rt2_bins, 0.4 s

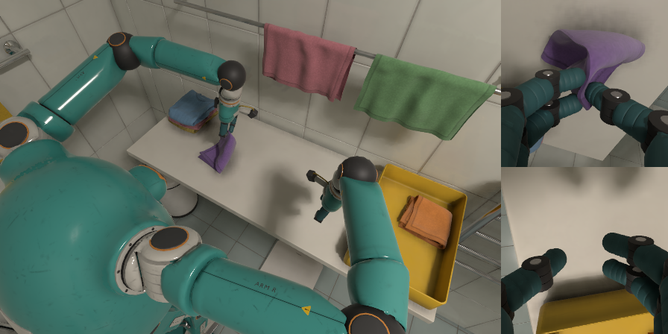R 409 -382 988, 17 19 -97, 98 2 18, 28, tips 0 -23 146, 12 22 147, -12 22 147. L 461 -8 1020, 5 22 -98, -94 -32 -12, 0, tips 0 9 144, 12 -7 145, -12 -8 145. Base. Camera -9 -459 1667, 48 37 -79, 58 -81 -2

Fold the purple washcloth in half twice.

0 128 128 128 128 128 128 199 128 128 128 128 128 128 128 128 128 125 130 129 116 118 178 255 128 128 128 128 128 128 128 128 128 128 128 128
